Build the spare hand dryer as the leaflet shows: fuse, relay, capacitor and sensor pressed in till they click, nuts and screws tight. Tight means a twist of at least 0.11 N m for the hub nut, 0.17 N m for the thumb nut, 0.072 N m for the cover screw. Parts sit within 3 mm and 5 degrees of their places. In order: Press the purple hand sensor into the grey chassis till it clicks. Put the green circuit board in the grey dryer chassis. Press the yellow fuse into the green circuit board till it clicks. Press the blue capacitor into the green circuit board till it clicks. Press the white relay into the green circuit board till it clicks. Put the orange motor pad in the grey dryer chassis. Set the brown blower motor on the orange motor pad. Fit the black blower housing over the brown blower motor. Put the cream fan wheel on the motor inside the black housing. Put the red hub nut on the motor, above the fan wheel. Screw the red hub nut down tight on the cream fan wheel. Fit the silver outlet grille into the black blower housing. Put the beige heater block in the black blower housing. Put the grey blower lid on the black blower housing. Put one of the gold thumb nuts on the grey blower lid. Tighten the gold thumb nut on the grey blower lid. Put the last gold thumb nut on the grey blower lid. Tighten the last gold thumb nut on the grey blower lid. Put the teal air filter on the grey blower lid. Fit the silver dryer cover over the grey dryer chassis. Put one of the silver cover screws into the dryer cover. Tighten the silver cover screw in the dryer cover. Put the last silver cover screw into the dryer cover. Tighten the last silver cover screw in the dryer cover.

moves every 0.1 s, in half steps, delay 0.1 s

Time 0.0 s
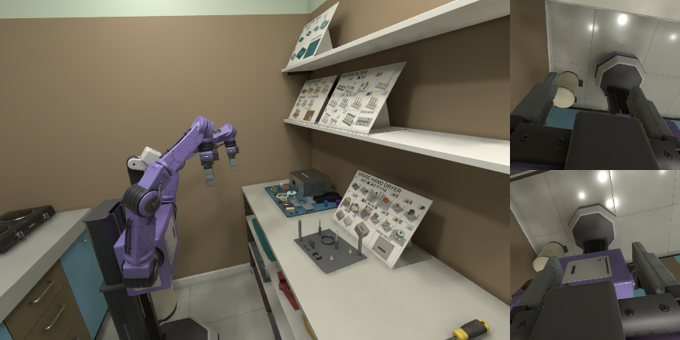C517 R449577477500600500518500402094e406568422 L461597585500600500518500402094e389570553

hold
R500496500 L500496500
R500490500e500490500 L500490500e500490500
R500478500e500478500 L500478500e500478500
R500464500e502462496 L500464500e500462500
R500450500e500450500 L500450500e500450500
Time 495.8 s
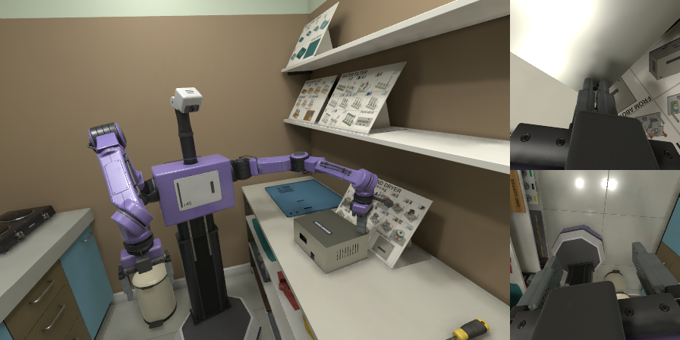C517 R420618380500600500412500453094e379520440 L599637458500600500570500572007e551579527

hold
hold
L497500500498456501514
L497500500498410501509
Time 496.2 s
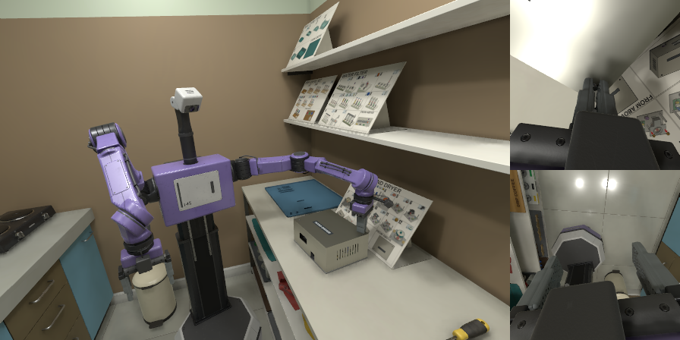C517 R420618380500600500412500453094e380520440 L599637458500600500568500573009e551579527

L497500500500370500500
L498498501500354500500e500494500
L500498500500350500500
L500500500500348500500
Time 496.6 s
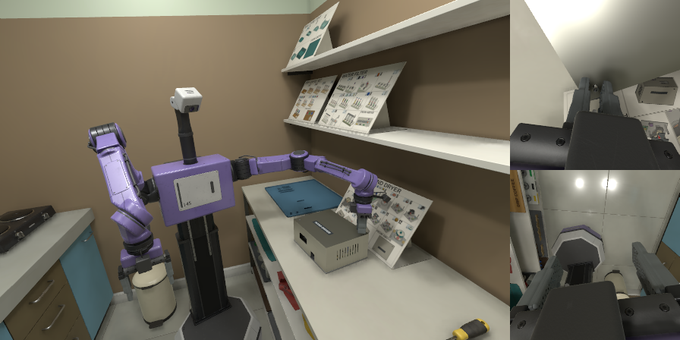C517 R420618380500600500412500453094e379520440 L599637458500600500504500600016e551577527

L500500500500348500500
L500500500500348500500
L498498501500348500500
L498500501500348500500e499488498
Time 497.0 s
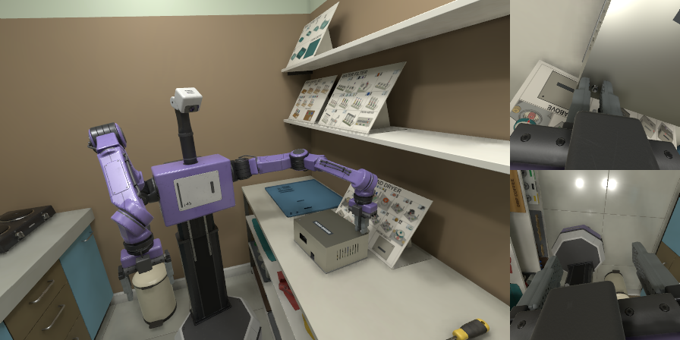C517 R420618380500600500412500453094e379520440 L599637458500600500431500572016e551575527

L500498500500348500500
L500500500500348500500
L500500500500348500500e498490497
L500500500498346501500
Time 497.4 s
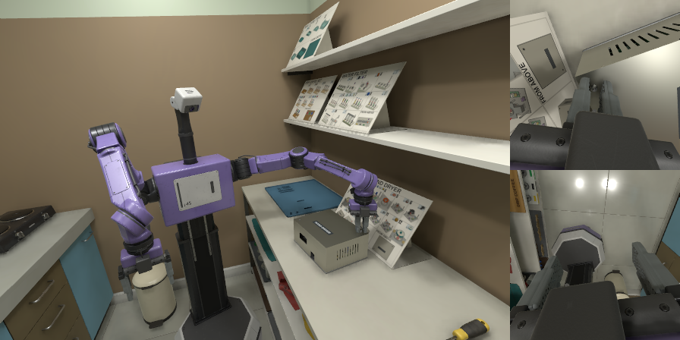C517 R420618380500600500412500453094e380520440 L599637458501600500400501500016e550573526

L500498500498348501500
L500500500500348500500
L500498500500348500500e496484495
L498500501500348500500
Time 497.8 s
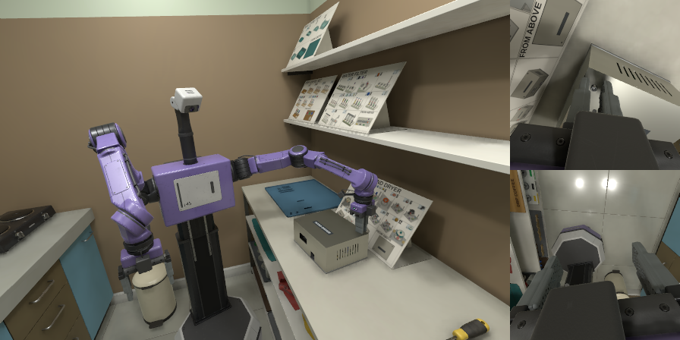C517 R420618380500600500412500453094e379520440 L599637458500600500431500428016e550570525

L498500501500346500500
L498500501500346500500e496486495
L500498500500348500500
L500498500498356501500
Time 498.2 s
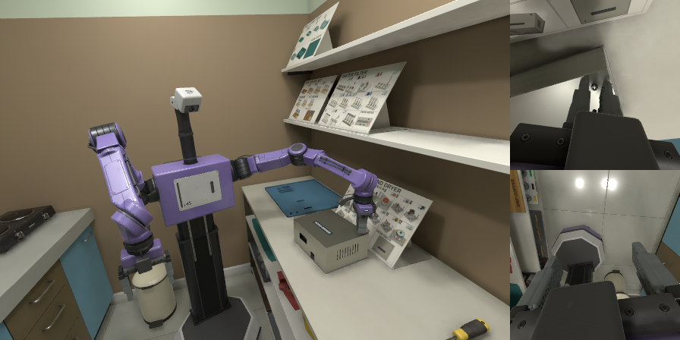C517 R420618380500600500412500453094e380520440 L599637458500600500505500400016e549568525

L500498500498392501500
L500500500500444500484
L500500500500518500500
L500502500500580500500e503514508
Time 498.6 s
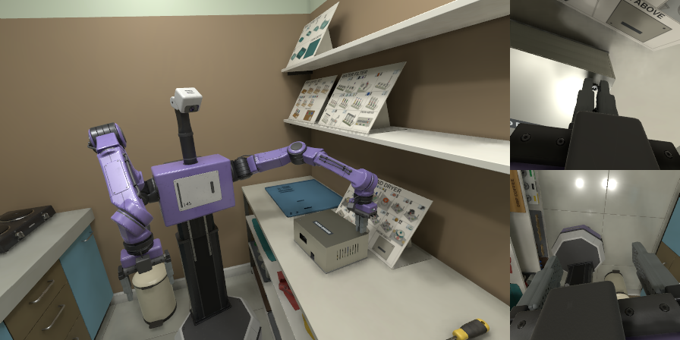C517 R420618380500600500412500453094e379520440 L599637458500600500545500411007e549566524

L500502500500622500500
L500502500500642500500
L500502500500650500500
L500502500500652500500e506524508
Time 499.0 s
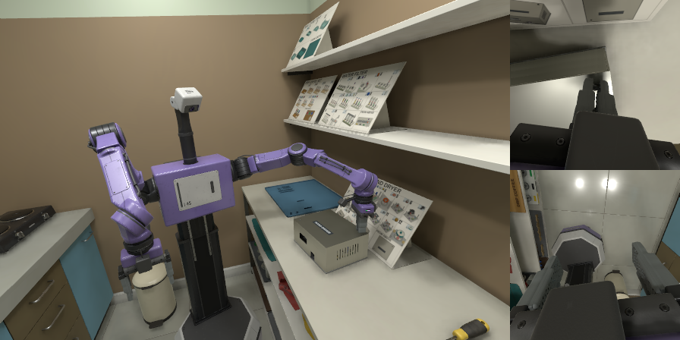C517 R420618380500600500412500453094e380520440 L599637458500600500470500405007e550569525

L500502500500654500500
L500502500500652500500
L499502498500652500500
L499502498500652500500
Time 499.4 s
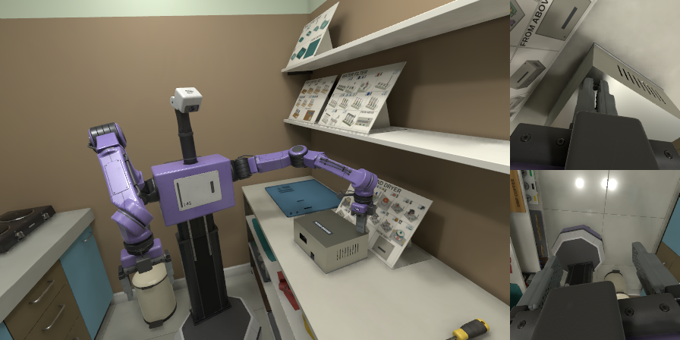C517 R420618380500600500412500453094e380520440 L599637459500600500415500447007e550572526

L499502498500654500500
L499502498500654500500e504520505
L499502498500654500500
L499502498500652500500
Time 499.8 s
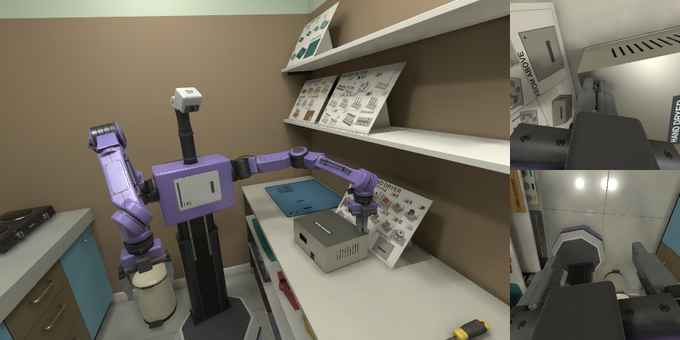C517 R420618380500600500412500453094e380520440 L599637459500600500403500526007e551574527

L498502497500652500500
L498502497500652500500
L496502498500652500500
L496502498500652500500e502514503
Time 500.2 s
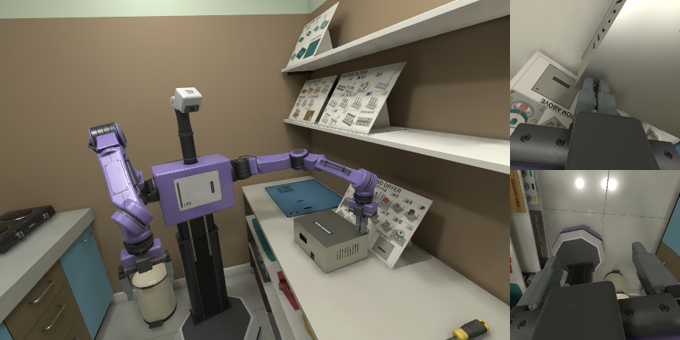C517 R420618380500600500412500453094e380520440 L599637458500600500452500587007e551575527

L496502498500654500500
L496502498500654500500
L497502500501654502500e500516503
L497500500501638502514
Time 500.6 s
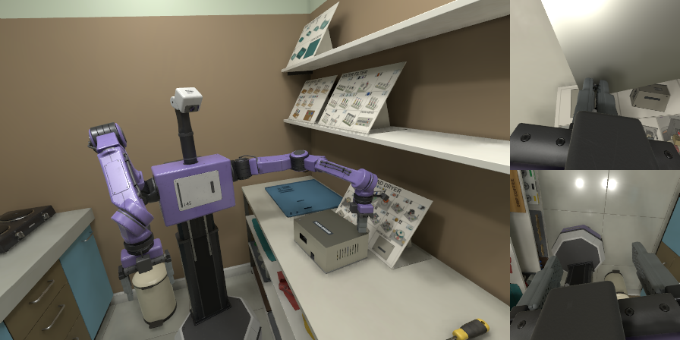C517 R420618380500600500412500453094e380520440 L599637458501600500530500595007e551577527

L497500500501562502509
L497500500500474500500
L498498501498402501500
L500498500498366501500e500494500
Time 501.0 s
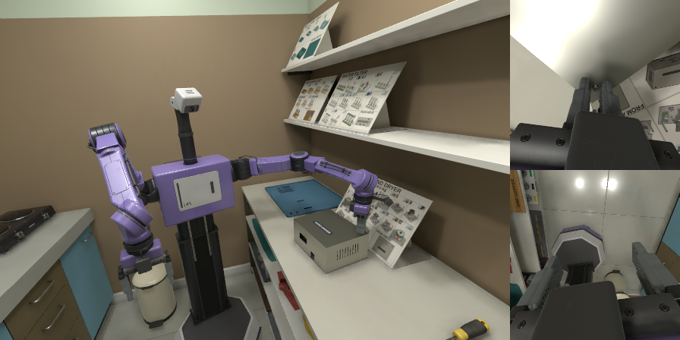C517 R420618380500600500411500453094e379520440 L599637458500600500541500591016e551578527

L500500500500352500500
L500500500500348500500
L500500500500348500500
L500498500500348500500
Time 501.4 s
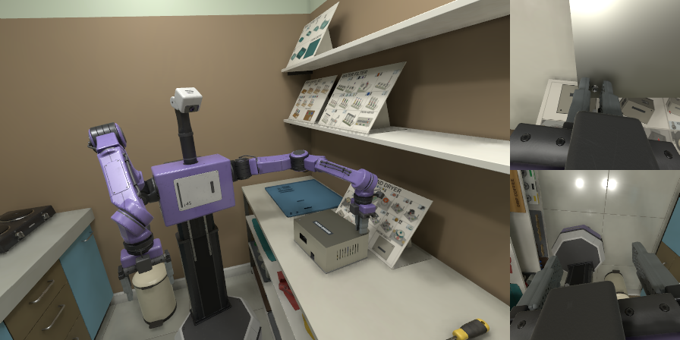C517 R420618380500600500412500453094e380520440 L599638458500600500455500589016e551576527

L498498501500348500500e500492497
L498500501500348500500
L500500500500348500500
L500500500500348500500
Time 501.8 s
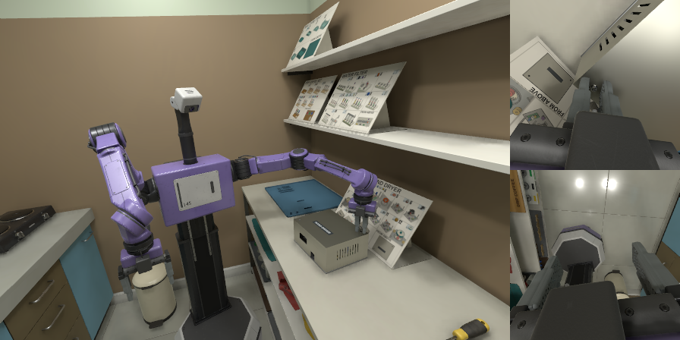C517 R420618380500600500412500453094e380520440 L599637458500600500405500530016e551575527

L500500500500348500500
L500498500500348500500e498486494
L500500500500346500500
L500500500500346500500
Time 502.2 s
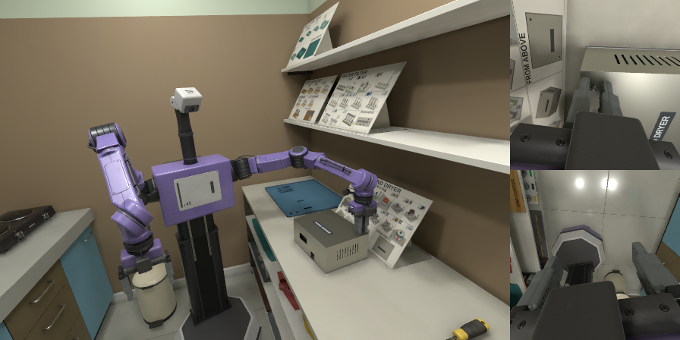C517 R420618380500600500412500453094e380520440 L599637458500600500408500460016e550572526

L500500500498348501500e498488497
L500500500498348501500
L498498501500348500500
L498498501500348500500
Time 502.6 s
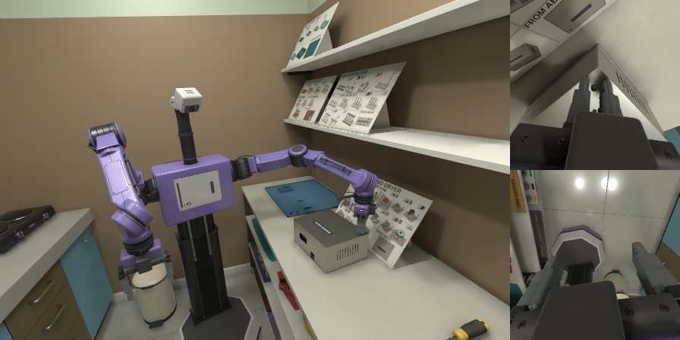C517 R420618380500600500412500453094e379520440 L599638458500600500465500406016e550570525

L500498500500348500500e496486495
L500500500500354500500
L500500500500392500500
L500500500500436500500
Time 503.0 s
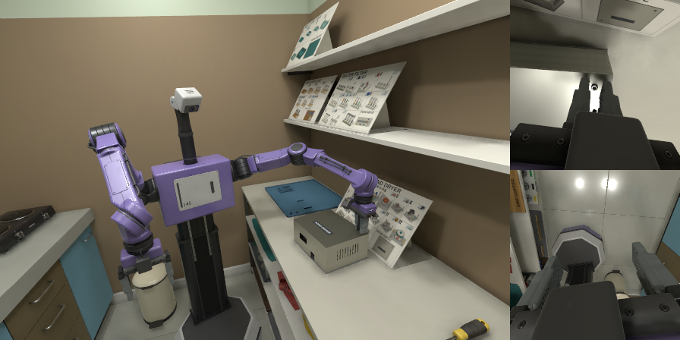C517 R420618380500600500412500453094e380520440 L599637458500600500540500408016e549567524

hold
hold
hold
hold
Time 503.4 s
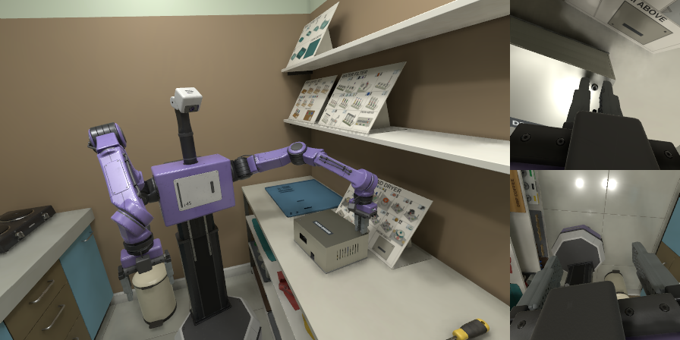C517 R420618380500600500412500453094e380520440 L599637458500600500550500414016e549567524

hold
L500500500500544500484
L500500500500590500500
L500500500500628500500
L500500500500646500500e504518509
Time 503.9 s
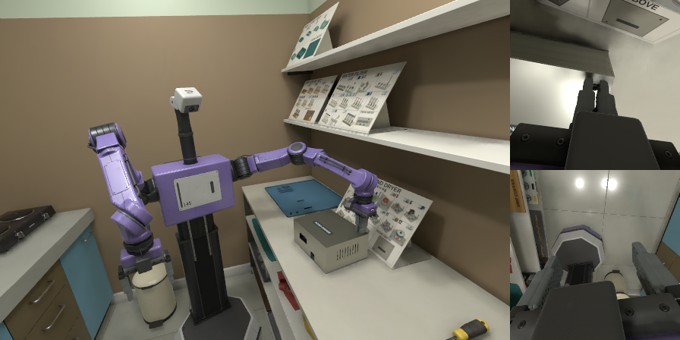C517 R420618380500600500412500453094e380520440 L599637458500600500519500402007e549568524

L500500500500650500500
L500500500500652500500
L500500500500652500500e505520506
L500500500500652500500
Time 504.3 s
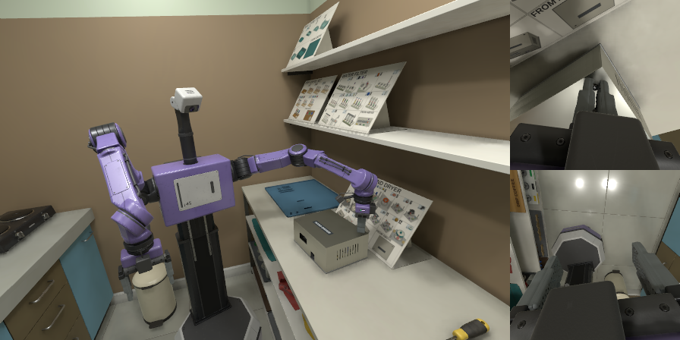C517 R420618380500600500412500453094e379520440 L599637458500600500442500418007e550570525

L499500498500652500500
L499500498500652500500
L499500498500652500500e504516502
L499500498500654500500
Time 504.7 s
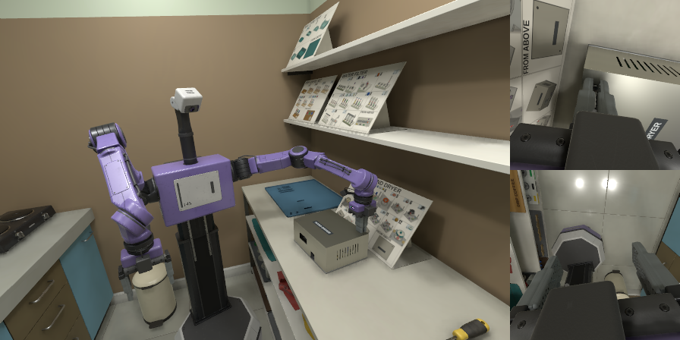C517 R420618380500600500412500453094e379520440 L599637459500600500401500485007e550573526

L499500498500654500500
L498500497500654500500
L498500497500652500500e502520503
L496500498500652500500
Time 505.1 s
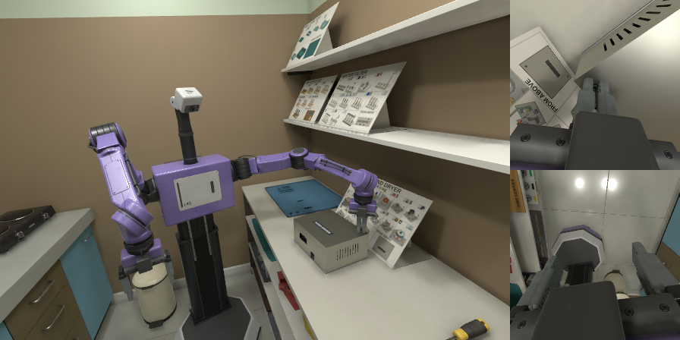C517 R420618380500600500412500453094e380520440 L599637458500600500421500562007e551575527

L496500498500652500500
L496500498500652500500
L496500498500652500500
L496500498501654502500
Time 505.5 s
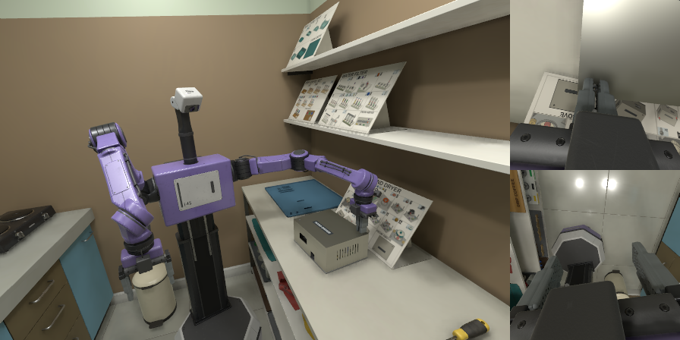C517 R420618380500600500412500453094e380520440 L599637458501600500500500600007e551577527

L497500500501654502500e500512500
L497500500501638502514
L496500501500562500509
L496500501498474501500
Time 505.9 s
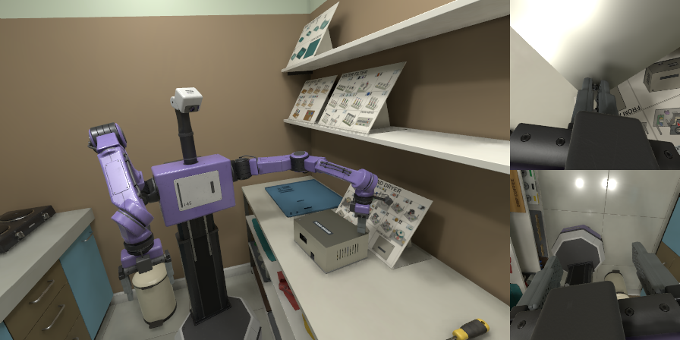C517 R420618380500600500412500453094e379520440 L599638458500600500557500582016e551578527

L498500501498402501500e502496499
L500500500498366501500
L500500500500354500500
L500500500500350500500
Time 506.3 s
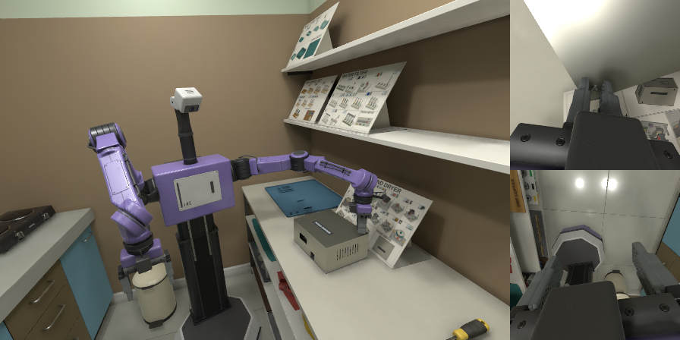C517 R420618380500600500412500453094e379520440 L599638458500600500495500600016e551577527

L500498500500348500500e501490494
L500498500500346500500
L500498500500346500500
L500500500500348500500
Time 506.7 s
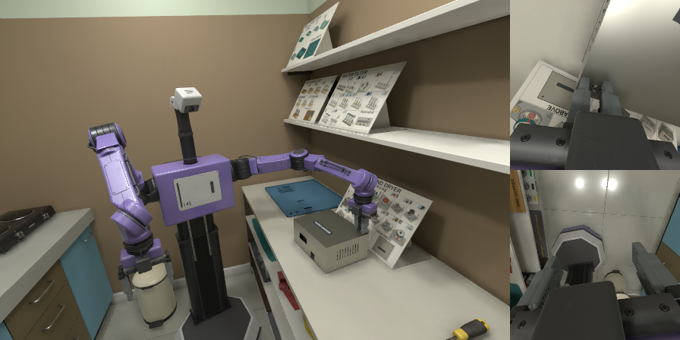C517 R420618380500600500412500453094e380520440 L599637458500600500431501572016e551575527

L500500500500348500500e499492496
L498500501501348502500
L500500500498348501500
L500500500500348500500
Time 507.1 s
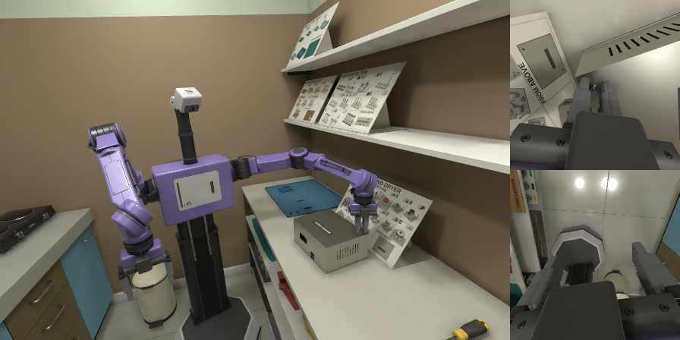C517 R420618380500600500412500453094e380520440 L599637458500600500400500500016e551574526

L500500500500348500500
L498498501500348500500e498486497
L500498500500346500500
L498500501498346501500
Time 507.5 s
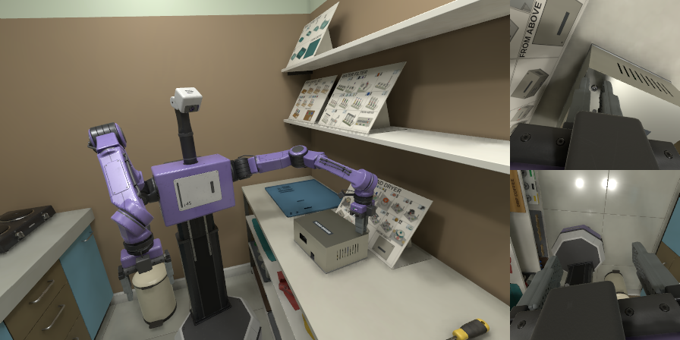C517 R420618380500600500412500453094e380520440 L599638458500600500431500427016e550571526

L500500500498348501500
L500500500500348500500e496488495
L500498500500348500500
L500500500500354500500
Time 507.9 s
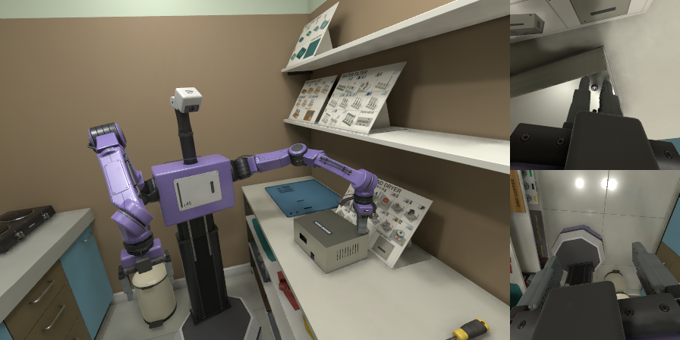C517 R420618380500600500412500453094e380520440 L599638458500600500515500401016e550569525

L500500500500392500500
L500500500500444500484
L498500501500518500500
L500500500500580500500
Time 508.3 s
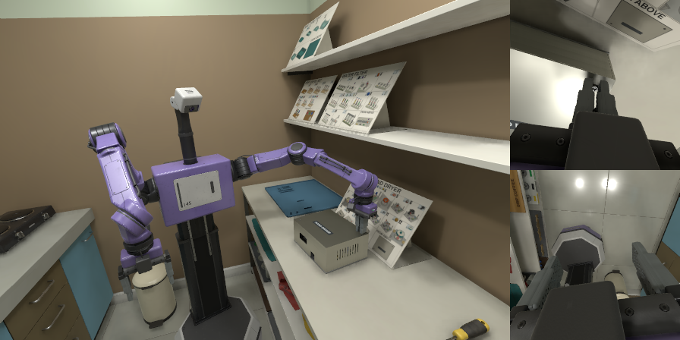C517 R420618380500600500412500453094e380520440 L599638458500600500545500411007e549567524

L500500500500624500500e504518509
L500500500500642500500
L500500500500650500500
L500500500500650500500
